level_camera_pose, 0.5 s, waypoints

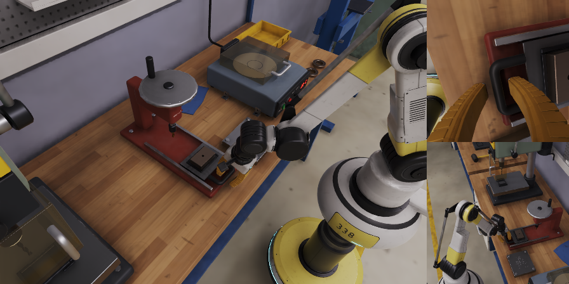R 81 827 568, -20 97 15, -76 -25 60, 36. Camera 1720, 3 75 66, 100 -4 0
R520707392480597515424475560036

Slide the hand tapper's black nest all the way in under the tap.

R520707392480597515424475560000
